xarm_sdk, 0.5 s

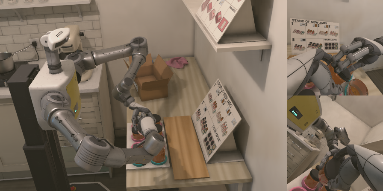R 481 -124 175, -9 71 -70, -17 68 71, 66, tips 13 13 134, 29 93 135, 11 97 135, -11 47 60. L 480 -97 151, 4 -64 -77, -99 -10 3, 61, tips 12 -12 133, 26 -89 136, 8 -90 137, -11 -47 62. Base. Camera 539 -1391 1101, -3 86 -50, 100 1 -5
right.set_servo_cartesian([481.1, -123.9, 175.4, 134.7, 3.1, -169.4])
right.set_gripper_position(538)
right.move_thumb(12.5, 13.3, 133.6)
right.move_index(29.4, 93.0, 135.4)
right.move_middle(11.1, 97.2, 135.4)
right.move_ring(-10.6, 46.6, 60.5)
left.set_servo_cartesian([479.8, -96.8, 151.2, 177.6, -39.8, -82.6])
left.set_gripper_position(499)
left.move_thumb(12.4, -12.4, 133.4)
left.move_index(26.1, -89.3, 135.8)
left.move_middle(7.6, -89.6, 136.5)
left.move_ring(-10.7, -47.3, 61.5)
base.move(0.0, 0.0, 0.0)

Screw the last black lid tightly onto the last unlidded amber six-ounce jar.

right.set_servo_cartesian([483.8, -124.8, 173.4, 134.9, 3.1, -169.8])
right.set_gripper_position(413)
right.move_thumb(15.5, 49.4, 125.6)
right.move_index(23.9, 73.8, 133.6)
right.move_middle(7.1, 73.2, 131.4)
right.move_ring(-10.6, 46.7, 60.5)
left.set_servo_cartesian([480.5, -94.6, 153.4, 180.1, -40.1, -82.7])
left.set_gripper_position(503)
left.move_thumb(12.3, -11.8, 132.6)
left.move_index(26.1, -90.3, 135.8)
left.move_middle(7.6, -90.5, 136.5)
left.move_ring(-10.7, -47.3, 62.5)
